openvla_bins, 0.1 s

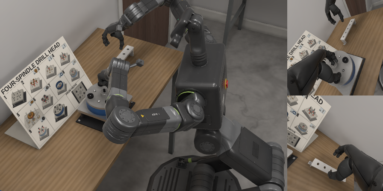R -139 -237 2018, 0 74 68, -88 -32 34, 59, tips 15 10 124, 24 84 125, 6 84 125, -10 40 66, -21 39 60. L -131 -29 1825, 0 73 68, 48 60 -64, 36, tips 15 -21 125, 24 -72 125, 6 -72 125, -10 -41 66, -21 -39 60. Camera 1391, 0 -73 -68

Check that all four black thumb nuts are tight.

128 128 128 128 128 128 157 128 128 128 128 128 128 128 128 128 128 128 128 128 128 128 127 130 126 128 118 118 96 128 128 128 128 128 128 128 128 128 128 128 128 128 128 128
